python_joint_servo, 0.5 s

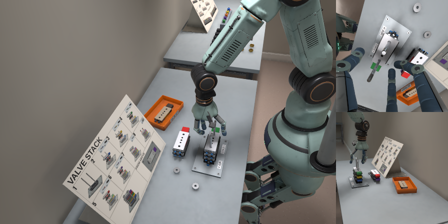R joints -26 13 125 -4 39 30, 318 162 155, -6 -2 -100, 100 -2 -6, 51, tips 0 -74 146, 11 7 146, -12 6 146. Torso joints 282. Base. Camera 208 827 887, 27 -68 -68, -95 -31 -6
arm.servo_j([-0.449, 0.232, 2.181, -0.072, 0.672, 0.524])
arm.gripper.move(0.051)
arm.move_thumb(0.000, -0.074, 0.146)
arm.move_index(0.011, 0.007, 0.146)
arm.move_middle(-0.012, 0.006, 0.146)
torso.move(0.282)
base.move(0.000, 0.000, 0.000)

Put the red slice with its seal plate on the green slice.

arm.servo_j([-0.372, 0.370, 1.990, -0.072, 0.688, 0.429])
arm.gripper.move(0.052)
arm.move_thumb(0.000, -0.073, 0.146)
arm.move_index(0.012, 0.007, 0.146)
